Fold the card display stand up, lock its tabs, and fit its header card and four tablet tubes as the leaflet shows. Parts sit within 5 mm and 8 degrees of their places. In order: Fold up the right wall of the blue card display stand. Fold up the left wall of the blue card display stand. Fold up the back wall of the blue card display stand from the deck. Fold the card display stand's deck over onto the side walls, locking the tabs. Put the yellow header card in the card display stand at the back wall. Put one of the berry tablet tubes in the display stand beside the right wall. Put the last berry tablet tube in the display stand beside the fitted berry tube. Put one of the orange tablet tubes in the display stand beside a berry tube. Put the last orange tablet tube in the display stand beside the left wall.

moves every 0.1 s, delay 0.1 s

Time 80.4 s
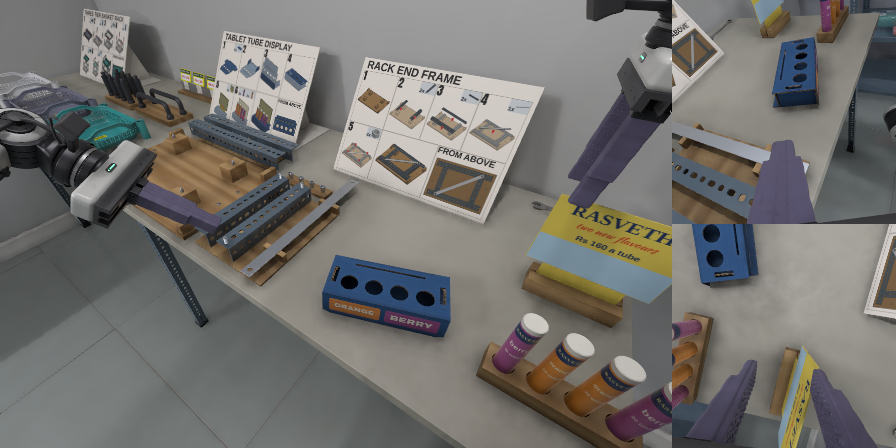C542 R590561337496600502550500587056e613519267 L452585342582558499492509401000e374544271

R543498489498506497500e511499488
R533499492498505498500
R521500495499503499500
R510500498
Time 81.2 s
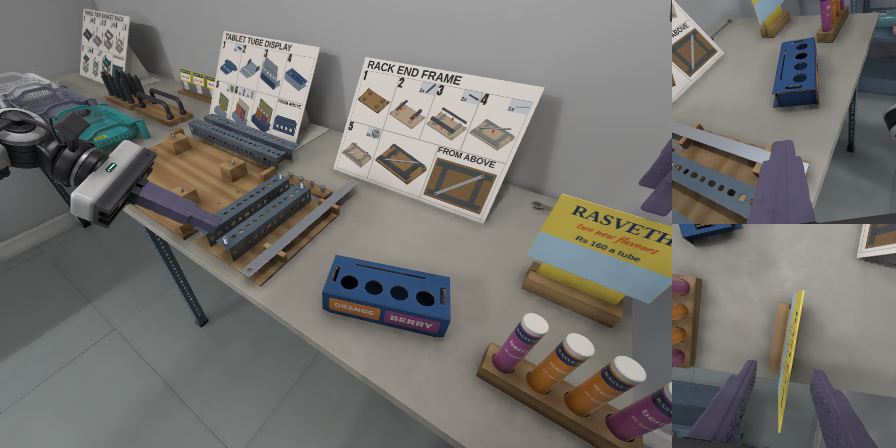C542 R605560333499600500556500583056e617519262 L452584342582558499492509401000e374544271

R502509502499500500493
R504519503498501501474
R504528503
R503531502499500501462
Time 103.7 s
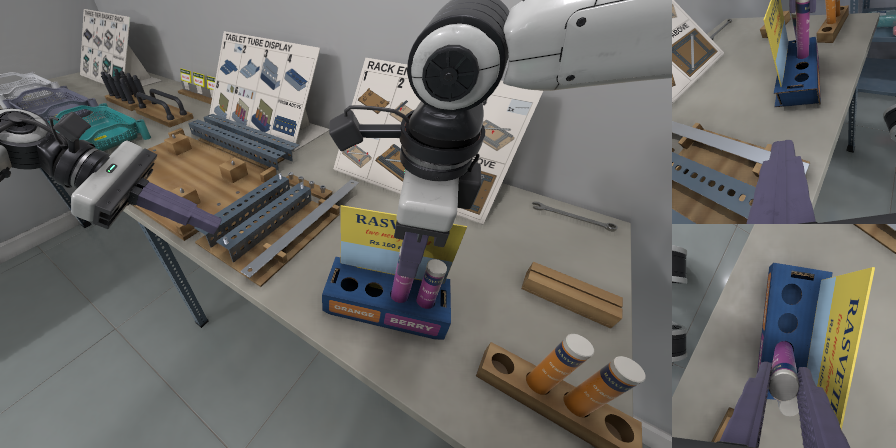C542 R526580321504599514526485595026e587497272 L452585342582558499492509401000e374544271

hold
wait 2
R500503502498500501500
R501508505496500501500
R502514508494500502500
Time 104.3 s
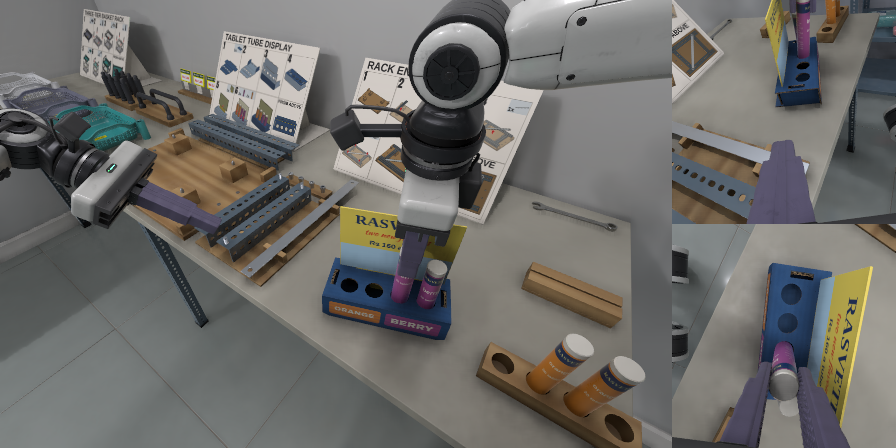C542 R526580321503599513526487596026e587497273 L452585342582558499492509401000e374544271

R502517509492500502500
R501516507493500502500
R501514505496500501500
R501510502
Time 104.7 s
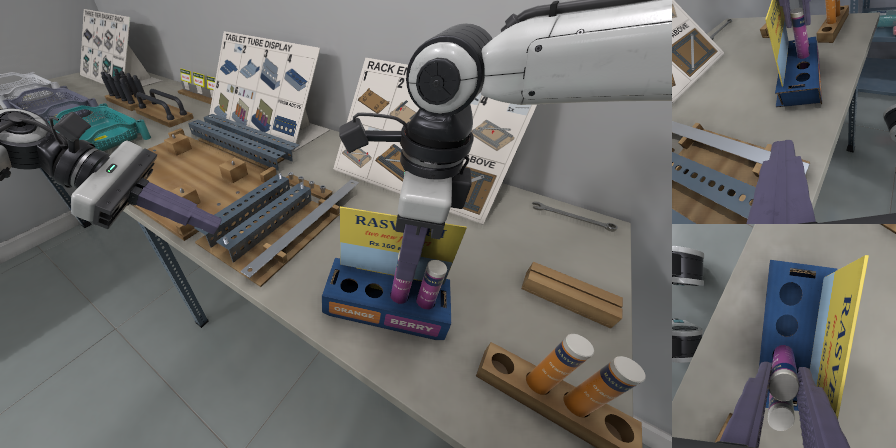C542 R527587324501600502526498597026e585505277 L452585342582558499492509401000e374544270

R500507501499500501515
R500504501499500501508
R500501501500500500500
R500500500
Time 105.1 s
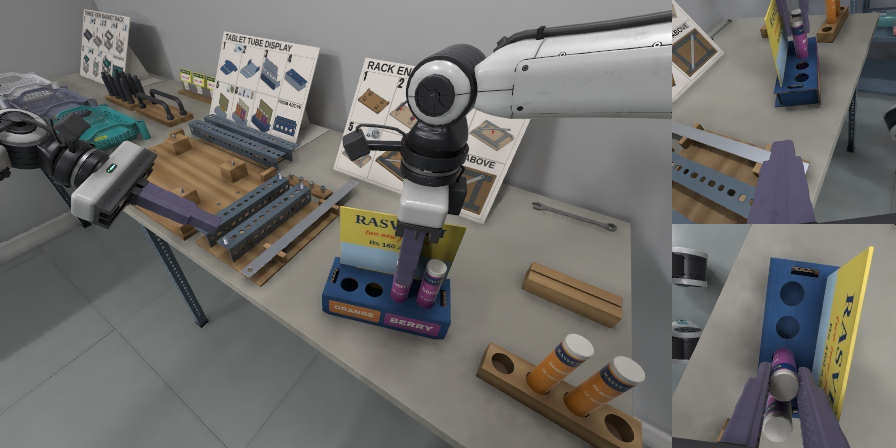C542 R527590325500600499526501597026e585507279 L452585342582558499492509401000e374544271

hold
hold
hold
hold
R500492500e498493497
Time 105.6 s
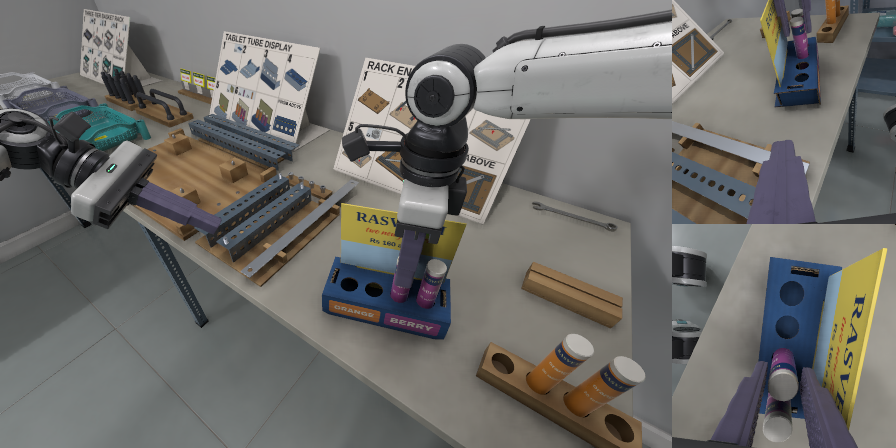C542 R527590325500600500526500597034e585507279 L452585342582558499492509401000e374544271

R501483499
R504472496500501500500
R511466491500503500500
R524476482500506500500
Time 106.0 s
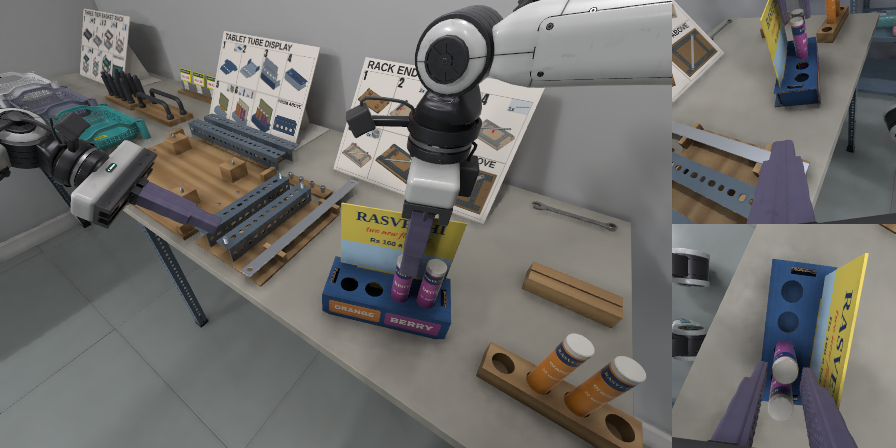C542 R528581324500600500527500596034e586503277 L452584342582558498492509401000e374544271

R536491474500508500500
R542499469499509500500e539492470
R543500468499510500510
R543500468499510500500
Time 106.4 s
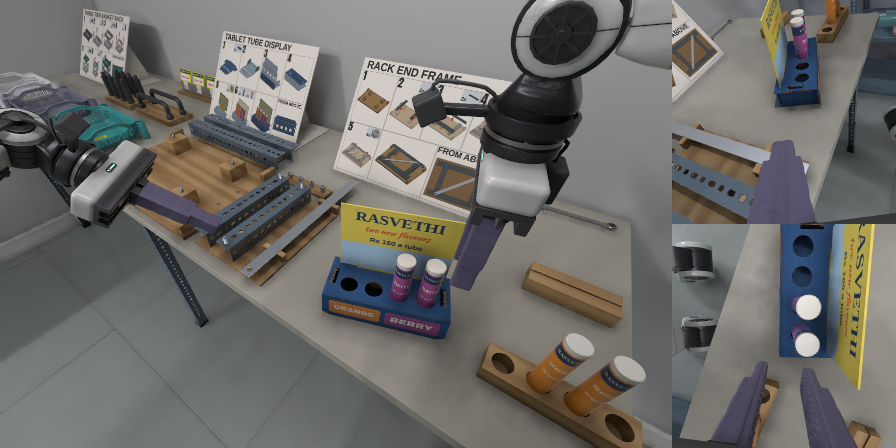C542 R544576312500600501539500592034e600498266 L452584342582558498492509401000e374544271

R544500468499509500520
R543501469499509499500
R539502470499509499503e529506463
R530501478499507499500e520505471
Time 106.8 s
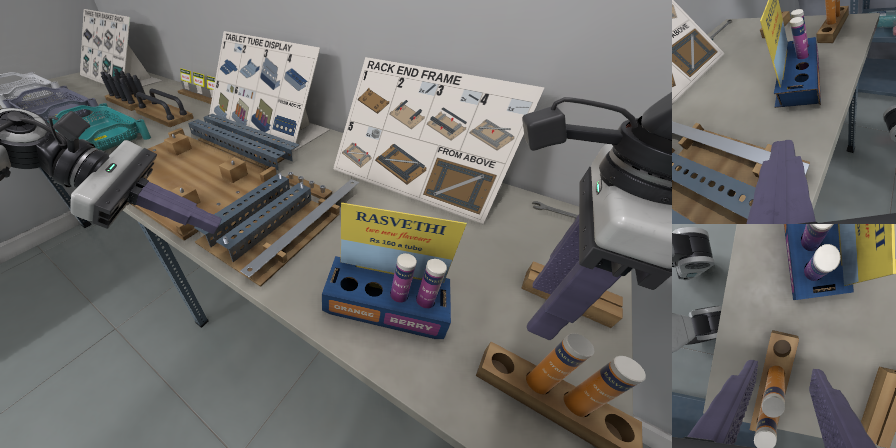C542 R563577299499600501551500586058e617500250 L452584342582557499492509401000e374544271

R519500486499504500500e512505482
R509501494
R503501498
hold
